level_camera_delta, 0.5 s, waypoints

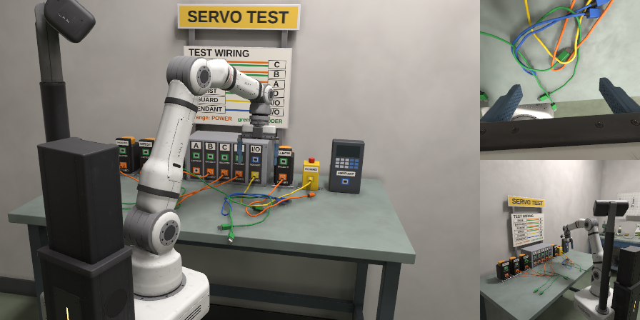R 66 377 1336, -4 98 -20, 98 0 -18, 110. Base. Camera 557, 1 27 96, 100 -2 0

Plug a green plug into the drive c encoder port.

R488518484510464500462 B500500500
